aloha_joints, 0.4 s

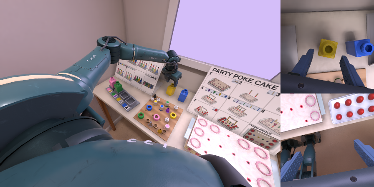R joints 98 87 -72 127 -73 110 -137, 300 -361 293, 0 0 -100, 0 -100 0, 110. L joints 91 34 -105 76 -95 59 -151, 621 188 119, 33 -10 -94, -28 -96 0, 57. Torso joints 404. Base. Head 38 46. Camera 93 50 533, 55 43 -72, 62 -79 0
[1.596, 0.589, -1.829, 1.318, -1.654, 1.024, -2.640, 0.52, 1.709, 1.520, -1.250, 2.217, -1.276, 1.928, -2.389, 1.00, 0.404, 0.000, 0.000, 0.000, 0.664, 0.804]

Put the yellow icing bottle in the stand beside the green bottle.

[1.510, 0.514, -1.834, 1.181, -1.663, 0.965, -2.689, 0.52, 1.709, 1.520, -1.250, 2.218, -1.275, 1.928, -2.389, 1.00, 0.404, 0.000, 0.000, 0.000, 0.662, 0.804]
